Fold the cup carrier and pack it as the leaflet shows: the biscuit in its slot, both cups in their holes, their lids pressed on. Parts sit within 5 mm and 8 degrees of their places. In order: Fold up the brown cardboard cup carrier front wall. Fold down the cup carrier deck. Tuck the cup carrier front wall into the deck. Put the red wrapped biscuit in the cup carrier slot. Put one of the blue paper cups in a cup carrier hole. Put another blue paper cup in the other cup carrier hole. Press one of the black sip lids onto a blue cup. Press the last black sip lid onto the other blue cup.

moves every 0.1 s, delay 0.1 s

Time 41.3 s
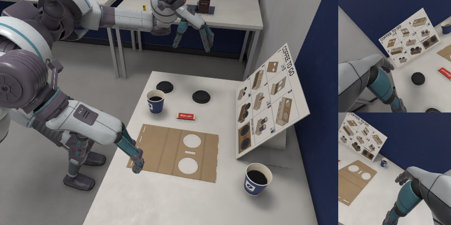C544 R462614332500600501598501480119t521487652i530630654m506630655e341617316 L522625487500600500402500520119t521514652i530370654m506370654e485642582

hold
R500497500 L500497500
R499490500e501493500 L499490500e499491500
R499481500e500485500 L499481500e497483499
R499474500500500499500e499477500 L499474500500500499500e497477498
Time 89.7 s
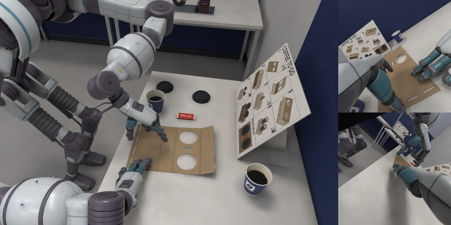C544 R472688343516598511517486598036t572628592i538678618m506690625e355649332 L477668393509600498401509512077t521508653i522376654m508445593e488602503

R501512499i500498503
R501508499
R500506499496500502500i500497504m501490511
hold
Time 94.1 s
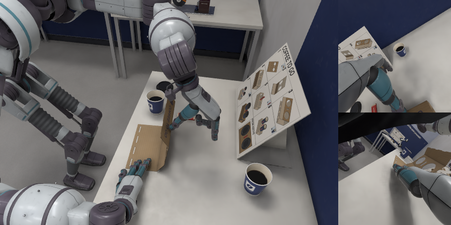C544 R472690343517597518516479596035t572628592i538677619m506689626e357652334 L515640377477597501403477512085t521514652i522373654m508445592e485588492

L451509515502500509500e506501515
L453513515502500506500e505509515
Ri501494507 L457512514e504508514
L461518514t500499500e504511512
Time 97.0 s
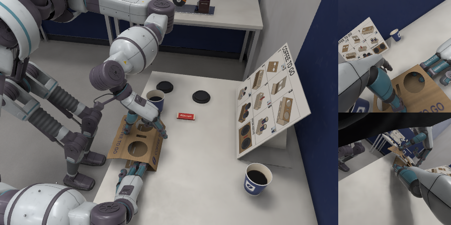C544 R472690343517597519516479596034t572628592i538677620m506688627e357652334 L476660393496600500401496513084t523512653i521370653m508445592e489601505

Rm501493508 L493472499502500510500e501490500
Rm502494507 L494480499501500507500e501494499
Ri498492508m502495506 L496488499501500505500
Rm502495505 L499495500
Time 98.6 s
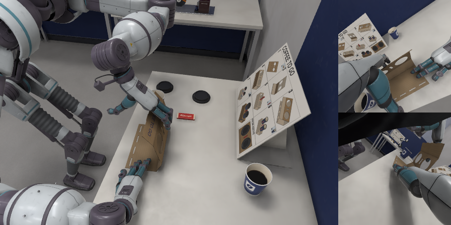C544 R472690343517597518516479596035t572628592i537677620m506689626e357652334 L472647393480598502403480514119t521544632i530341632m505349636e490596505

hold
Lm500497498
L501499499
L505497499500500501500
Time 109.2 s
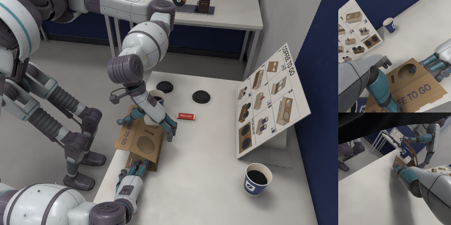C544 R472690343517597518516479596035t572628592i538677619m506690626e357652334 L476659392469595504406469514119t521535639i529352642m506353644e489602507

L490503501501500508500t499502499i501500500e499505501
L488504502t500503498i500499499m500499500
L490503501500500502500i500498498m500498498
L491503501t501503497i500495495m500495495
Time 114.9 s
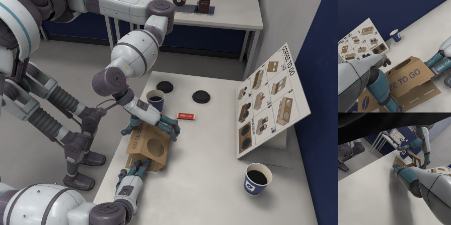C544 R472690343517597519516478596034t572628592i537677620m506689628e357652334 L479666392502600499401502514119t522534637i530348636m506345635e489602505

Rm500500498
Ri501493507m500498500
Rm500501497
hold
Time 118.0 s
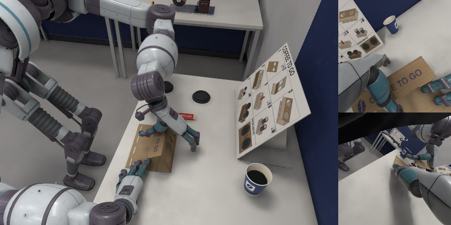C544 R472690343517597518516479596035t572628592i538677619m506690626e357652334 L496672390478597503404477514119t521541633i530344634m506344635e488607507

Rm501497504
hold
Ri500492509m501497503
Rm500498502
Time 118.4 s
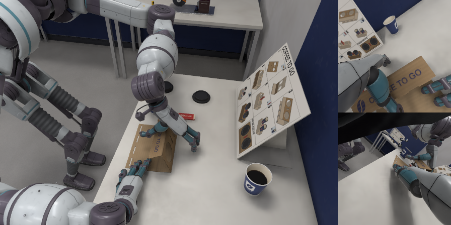C544 R472690343517597518516479596035t572628592i538677619m506690626e357652334 L496672390478597503403478514119t521539634i530344634m506344635e488607507

Rm500498501 L500499500t500504497i500497497m500497497
Rm500496503 L499494500t501506496i500496496m500496496e502493501
L498486499t501507496e502489501
Rm501496505 L496476499500500501500t501505496e502487500
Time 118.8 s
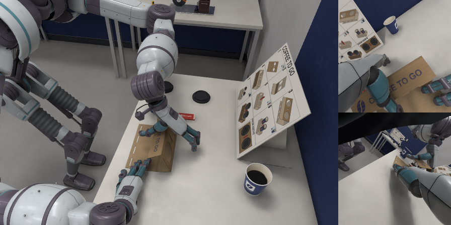C544 R472690343517597518516479596035t572628592i537678619m506690625e357652334 L496671390478597503403478514119t521542632i530342632m506341633e489606507

Rm501495505 L495468500e502484500
Ri501492509m501495505 L496464500500500502500e502482500
Rm501496505 L500462499501500504500e502481498
Rm501495506 L507459498501500506500t499500500e501480496
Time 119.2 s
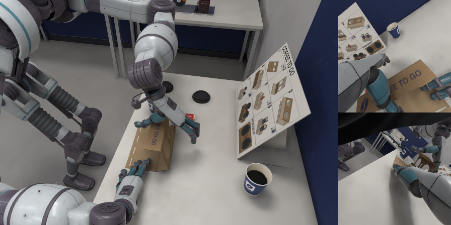C544 R472690343517597518516479596035t572628592i537677620m506689626e357652334 L494659390477597502404477514119t522545629i530340631m506340631e490600508

Ri501491509 L515462496501500506500e500481495
Rm501497504 L527467495501500505500t500499500
L531480495501500505500
Ri501493507m500498503 L527488495
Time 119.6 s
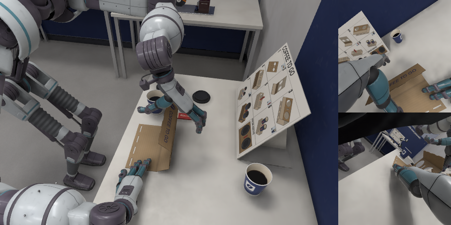C544 R472690343517597518516479596034t572628592i538677620m506689627e357652334 L499643389469595504406469513119t521545630i530340630m506340631e490592506

L517494496500500501500
Ri500493508m500498502 L507498498
Rm500498502 Lt500501499
Ri500492508
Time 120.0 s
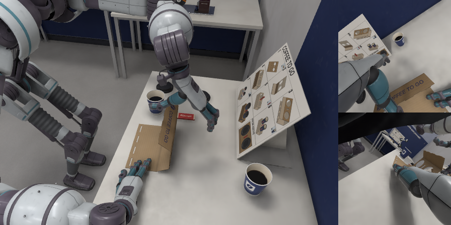C544 R472690343517597519516479596035t572628592i538678619m506690626e357652334 L507639388466594504407466513119t521543631i530340630m506340631e489590503

Rm500497503
Li500501501
Lt501496505i498506507m500516507
Lt501487513i495513513m500560506
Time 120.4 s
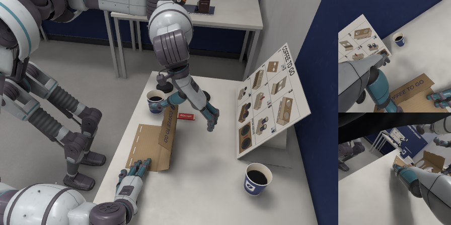C544 R472690343517597518516479596035t572628592i538677619m506690626e357652334 L507639388467594504407467513119t521544630i530340631m506340631e489590504

Lt499477518i493525519m501592481
Lt497475516i494524515m503583459
Lt501482509m499544462
Lt502491504i497507503m500514480
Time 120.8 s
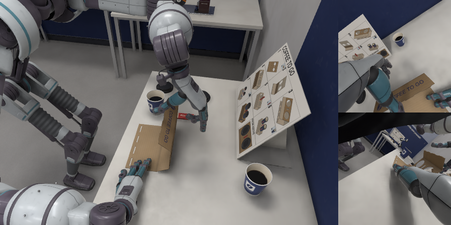C544 R472690343517597518516479596035t572628592i537677619m506690626e357652334 L507639388467594504407467513106t520523648i525363650m508430618e489590504

Rm501498503 Lt502497501i499503501m501504490
hold
L503501499
L508501499e500492499
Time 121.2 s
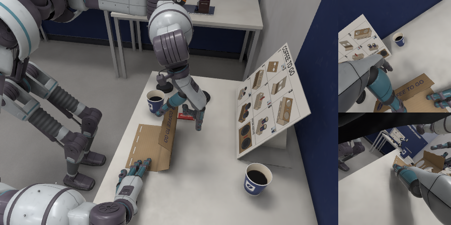C544 R472690343517597518516479596035t572628592i538677619m506690626e357652334 L507639388467594504407467513084t522514652i522373654m508445594e489590504

Rm501498502 L514503498e500486498
L521505498e500486497
L521508498e499495496
Rm501497503 L513509498500500500500
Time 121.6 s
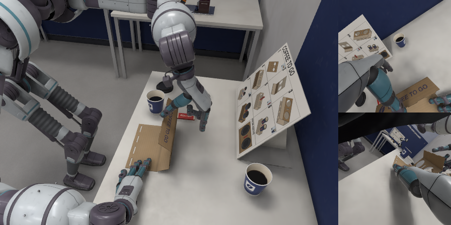C544 R472690343517597518516479596035t572628592i537677619m506690625e357652334 L512640387467594504407466513083t522514652i522374654m508446593e489586503

Ri501492509 L499510499
Rm500497503 L484510503
L474507504
L470507504
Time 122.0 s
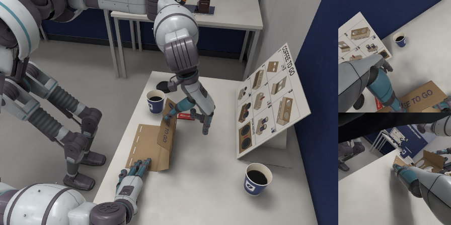C544 R472690343517597518516479596036t572628592i538678619m506690625e357652334 L512644387466594504407466513083t522514652i522374654m508446593e489588503

L468510504e502504507
L466512505e502504506
L465515505e502507505
Ri500491509m500497504 L467518504e501510503
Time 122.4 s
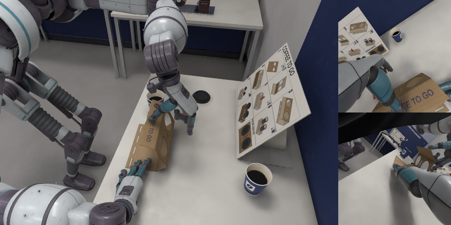C544 R472690343517597518516479596035t572628592i538678619m506690625e357652334 L498647389467594504407467513084t522514652i522374654m508446593e490590506

L471521504e500512502
L475523503501500502500e499513501
L479523503
L484518502
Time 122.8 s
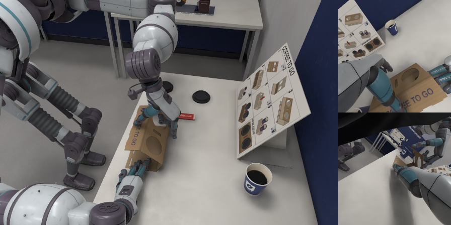C544 R472690343517597518516479596035t572628592i537677620m506690626e357652334 L486655391467594504407466513084t522514652i522374654m508446593e490595508

L490512501500500501500
hold
Rm501497503 Li500497499
Ri501492508 L500501499i500496499
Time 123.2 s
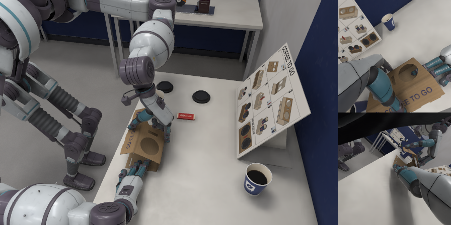C544 R472690343517597518516479596035t572628592i537677620m506690626e357652334 L481660392466594504407465513084t522514652i522373654m508446593e490598508

L500501499
Li500499499
hold
hold
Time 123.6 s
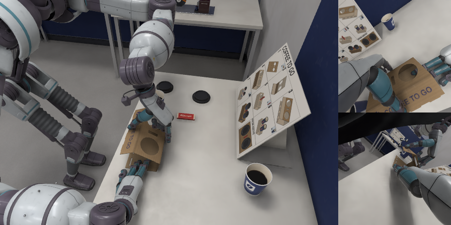C544 R472690343517597518516479596035t572628592i538677619m506690626e357652334 L481660392465594504407465513086t522514652i522370652m508446593e490598508

L501500500
hold
hold
hold
hold
Ri501492509
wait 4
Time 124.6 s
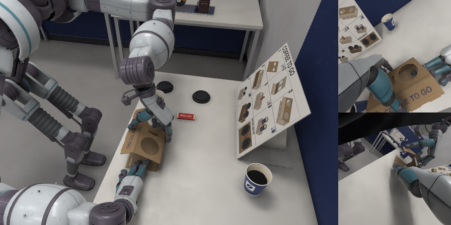C544 R472690343517597518516479596035t572628592i538677619m506690626e357652334 L481660392465594504407465513085t522514652i522370652m508446593e490598508

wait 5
L498503499500500499500
L496505500500500497500
L493508500499500493500
L492510500498500490500
Rm500497504 L491511500498500487500i500500501
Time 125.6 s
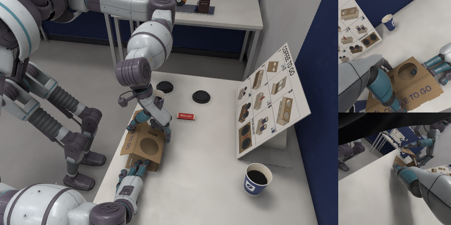C544 R472690343517597518516479596035t572628592i538677619m506690626e357652334 L479662392470595504406470513085t522514652i522370652m508446593e490598508

L492511501498500485500e499493493
L494510500498500483500
Ri500491508 L497509499498500483500t500493502i500508503
Rm500498503 L499507499498500485500t499492502i499509503e497506492
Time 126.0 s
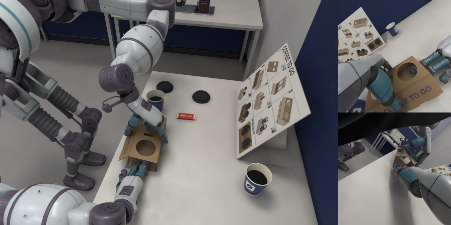C544 R472690343517597518516479596035t572628592i538677619m506690626e357652334 L477666392490600501401491514086t522514652i522369652m508446593e490596505

L501504500499500487500t500491503i500509503e497515495
Ri500491509m501496504 L501503500499500491500t500493502i500507502e497518497
Ri500490510m501493507 L501502499500500494500i500502501m500500499e498515499
Rm501494506 L501501499500500497500t499493501i500504501m500500497
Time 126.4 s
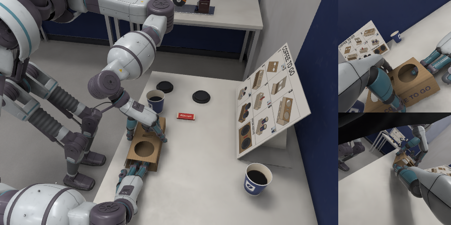C544 R472690343517597518516479596035t572628592i537677619m506690626e357652334 L477668392509600498401509514075t522508654i521378655m508446593e488600503

Ri500490510m501498502 Lm500501496
Ri500490511m501498502 Lm500500496
Lm500500496
Ri500491510 Lt500498500i500501500m500500496
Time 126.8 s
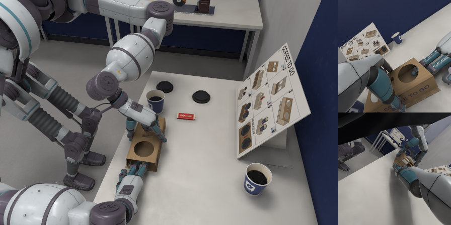C544 R472690343517597518516479596035t572628592i537677619m506690625e357652334 L477668392512599498402512514070t521504654i521380656m508446589e488602503

Ri501492509m501497503 Lt500499500i500499500m500500496
Lt500501500i500498500m500499498
L500502500500500498500i500497499m500499500e499507501
L500503500500500497500i500498499m500500503e498513501
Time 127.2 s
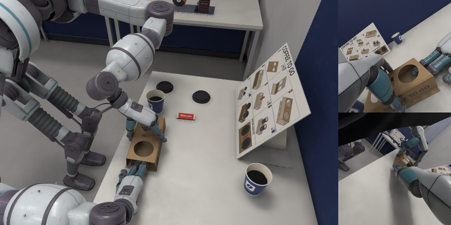C544 R472690343517597518516479596035t572628592i537677620m506690625e357652334 L477668392512599498402512514072t521505654i521379655m508446585e488602503

Ri501492508 L501504500500500497500e498515501
Ri501493508 L501503499500500497500t500499500i500499500m500500503e498514501
L501503499499500497500m500500503e498513501
Ri501492508 L501503499499500497500e498513501
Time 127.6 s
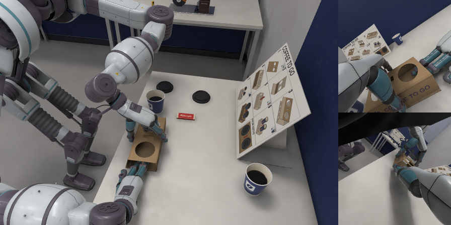C544 R472690343517597518516479596035t572628592i538677619m506690625e357652334 L478669392516599498402516514075t522506654i521376654m508446588e487608503

Ri500491509m500497503 L501503500500500497500t501500500m500500502e498513501
L501503500500500496500t500498500i500504501e497513500
Ri501492508m500497504 L501504499500500496500m500500499e497513501
Rm500497504 L501504499500500497500i500502501m500500498e497514501
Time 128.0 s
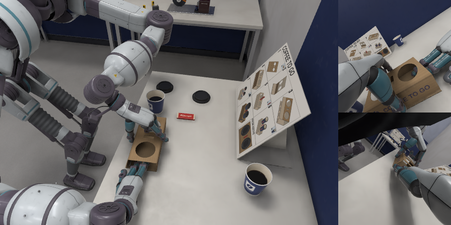C544 R472690343517597518516479596035t572628592i537677620m506689626e357652334 L478669392520598497403520514077t522508653i521376654m508446590e486613503

L501504499499500497500e497514501
L501505499499500497500i500501500e497512501
Lt501496501i500501500m500500501e498506500
Li500499500
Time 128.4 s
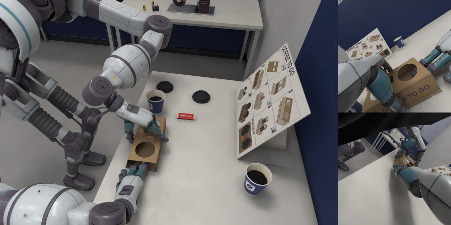C544 R472690343517597518516479596035t572628592i537677620m506689626e357652334 L478670392523597496404524513078t521510652i521377655m508446588e485618503

Lt501496501
Rm500498503 Lm500500501
Lm500500501
hold
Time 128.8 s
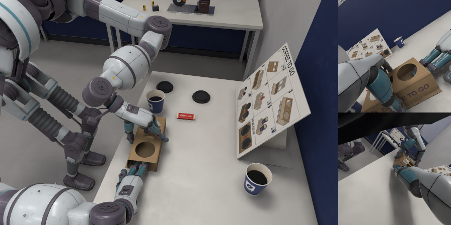C544 R472690343517597518516479596035t572628592i537677619m506690626e357652334 L478670392524597496404525513078t521509652i521376655m508446590e485619503

Rm501497503 Lt501493502i500504501m500500501
Rm501496504 Lt501485503i500511503m500500498
Rm501497503 Lt501478504i501519504m500500496
Rm500498502 Lt501478502i501520503
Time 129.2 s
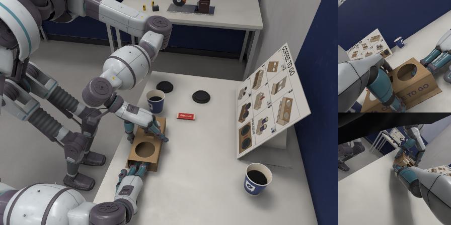C544 R472690343517597518516479596035t572628592i538677619m506690626e357652334 L478670392524597496404525513072t521505654i521379655m508446590e485619503

Lt501479502m500500496
Ri501493508m501497502 L502503500501500500500t501479502m500500496
Lt501485501i501517502
Lt501487501m501500496
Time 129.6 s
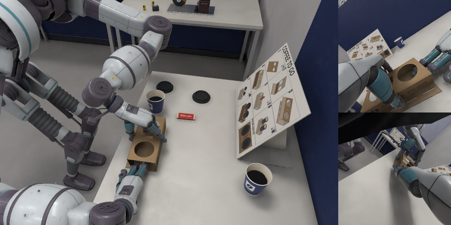C544 R472690343517597518516479596035t572628592i537677619m506690625e357652334 L478670392525597496404526514062t522497655i521383656m508446585e485619503

Rm501498503
Ri501492508 Lt500488501i501518502m500500497
Lm500499498
Rm500497504
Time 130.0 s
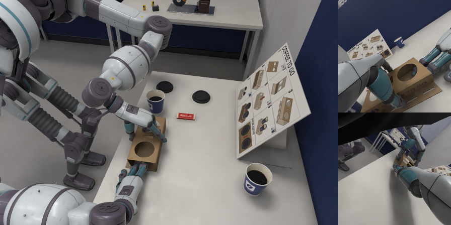C544 R472690343517597518516479596036t572628592i537678619m506690625e357652334 L478670392525597496404526514061t522496655i522383656m509446581e485618503

hold
Lt500493501i500510502
L501502499500500502500t500499500i500501500
Ri502492508 L501501499500500503500t500501500i500501500m500501500
L500500500501501504500i500501500
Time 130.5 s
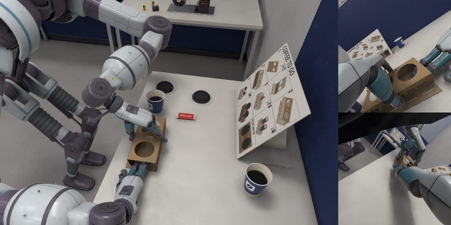C544 R472690343517597518516479596035t572628592i537677619m506690626e357652334 L478670392525597496404525514064t522497655i521381656m509445579e485619503

L500499500501501504500
L500499499500500503500i500502501
L500500499500500502500t500497500i500503501
Ri501492509
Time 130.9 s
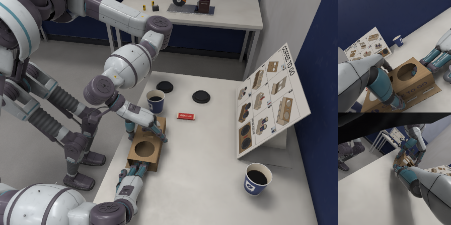C544 R472690343517597518516479596035t572628592i538677619m506690626e357652334 L478669392520598497403520514066t522499655i521379655m509446579e485619504

Rm500496503 L501501499500500501500t500496500i500505501
Lt500496501i501506501
hold
Li501505501
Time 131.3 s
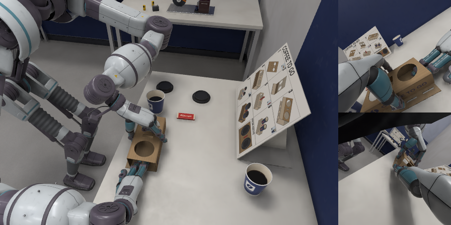C544 R472690343517597518516479596035t572628592i538677619m506689625e357652334 L478669392519598497403519514065t522498654i521381656m509446579e485619504

Rm500498503 Lt501495501
hold
Rm501498504 L500501500t501497501i501503501
Rm501496505
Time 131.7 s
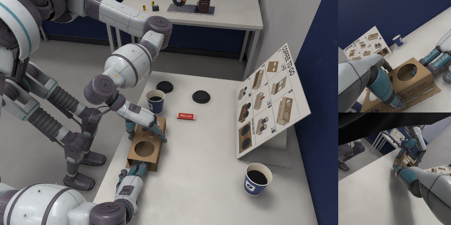C544 R472690343517597518516479596035t572628592i538677619m506689625e357652334 L478669392519598497403519514065t522498655i522381656m509446579e485619504

L499501499500500499500
Rm500497503 L499501499t500496501i500505501
Ri501492508m500497504 L499501499
Li500506501
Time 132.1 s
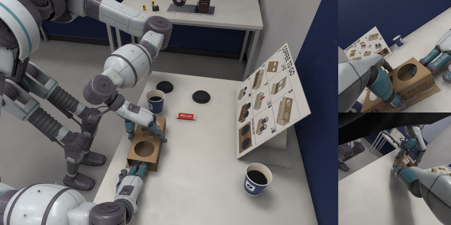C544 R472690343517597518516479596035t572628592i538677620m506689626e357652334 L477669392520598496403520514067t522500655i522379655m509446579e485619504

L500501499
Rm500496504
Rm500495505 Lt500494500i500506501
Rm500496504
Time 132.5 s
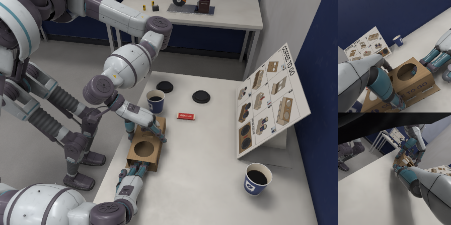C544 R472690343517597518516479596035t572628592i538677620m506689626e357652334 L477669392520598496403520514067t522500655i522380655m509446579e485619504

Rm500497503 L500502499500500499500t501494500i500507501
Lt501495501i501507502
Rm501497503 L500502500500500499500t501496501i501508502
L500502500500500499500i501510502
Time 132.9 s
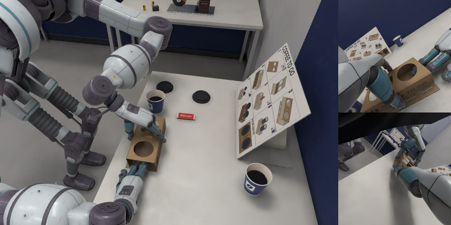C544 R472690343517597518516479596035t572628592i538677620m506689626e357652334 L477670392521598496403521514065t522498655i522381656m509446579e485619504

Rm501497503 L500504499500500499500i501511502
Ri501493508 L501504499500500499500i500511502
L501504499500500499500i500511502
L501504499501500499500i501512502
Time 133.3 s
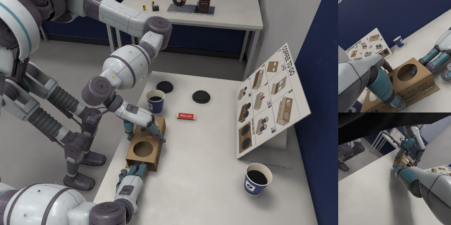C544 R472690343517597518516479596035t572628592i538677619m506689626e357652334 L477670392523597496404523514066t522500655i522382656m509446579e485620504

Li501512502
Ri501493507 Lt501493501
hold
Li501512502
L501503499t501492502
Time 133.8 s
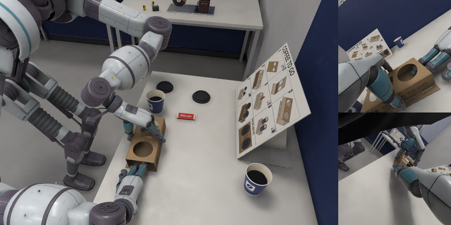C544 R472690343517597518516479596035t572628592i538677619m506689626e357652334 L477670392524597496404525514066t522500655i522383656m509446579e485619503

L501500499
L501498499t501492502i501511502
Rm500497503 L502497499500500503500t501498501i501507501m500500504
L503497499501500506500t501503499i500504500m500500507
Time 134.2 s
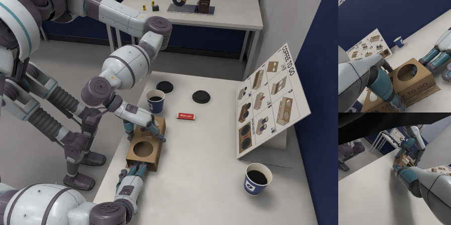C544 R472690343517597518516479596035t572628592i538677619m506690625e357652334 L477669392523597496404524514069t521503655i522382656m509446579e485619503

Rm500497504 L505500499502500510500t501504499i500502500m500500507
Ri501492508m500496505 L506502499502500513500t501503499i500500499m499500508e501502507
Rm501497505 L503503500502500515500t502503499m499500506e501504507
L501502500502500516500t500504499i500499500m500500505e500506506
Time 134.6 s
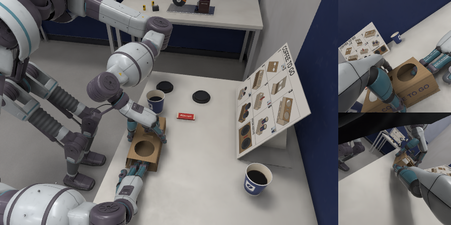C544 R472690343517597518516479596035t572628592i538677619m506690626e357652334 L478669392509600498401509515076t522510653i522381655m509446589e485620505

Rm501497503 L499501500502500518500t500503499i500500501e499508505
L500498500502500518500t499502500i500502501
Rm500496504 L500498500503500518500e499504502
Ri501492508m500498502 L502497500503500518500e503494501
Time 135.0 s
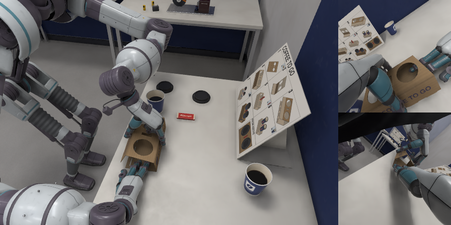C544 R472690343517597518516479596035t572628592i538677620m506689627e357652334 L477668392484599502402484515083t523515651i522378655m509446592e485623507

L504497499502500517500i500505501e505487501
Ri501493508m500499501 L505497499502500514500t499498500e503491501
Rm501499500 L503498499502500510500
L501500499501500507500t499497501i501508502
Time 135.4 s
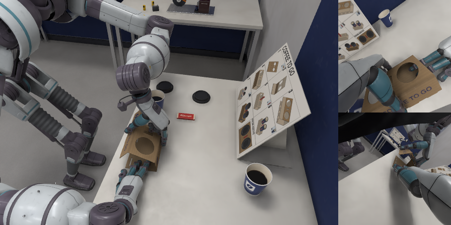C544 R472690343517597519516479596034t572628592i538676620m506689627e357652334 L477666392464593505408464514084t522515651i522375654m509446593e486619507

Ri501493507m500499499 Li501508502
Ri501494507 Lt499497501i501508502
Rm500499499
Rm500498500 Lt500496501i501508502
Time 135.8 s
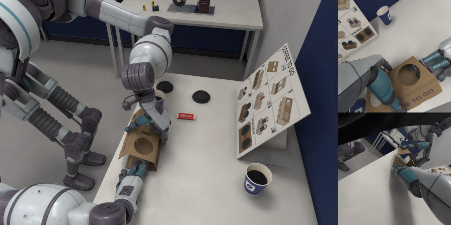C544 R472690343517597519516479596035t572628592i538678619m507689625e357652334 L478666392461592505409460513083t521515652i522377654m509446593e486619507

Ri500495506m500499499 Li501509502
Ri500494506m500498501 Lt500496501
Ri500494507
Rm500498503 Lt500496500i501509502
